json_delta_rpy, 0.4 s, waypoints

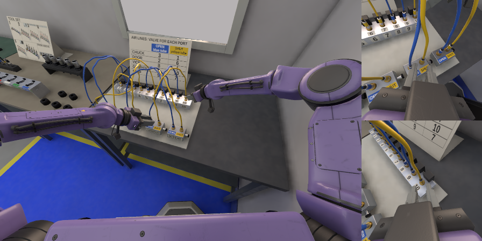R 677 -79 967, 56 44 -70, 63 -78 1, 24. L 512 135 970, 39 -59 -71, -84 -55 0, 24. Base. Camera 124 -2 1487, 60 -2 -80, -3 -100 0

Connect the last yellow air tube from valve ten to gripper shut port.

{"right": {"position": {"x": -46.0, "y": -38.9, "z": 71.2}, "rotation": {"roll": 0.0, "pitch": 0.5, "yaw": 0.0}, "grip": 0.60}, "left": {"position": {"x": -34.0, "y": 53.1, "z": 70.6}, "grip": 0.60}, "base": {"forward": -0.1, "left": 0.0, "turn_left": 0.0}}
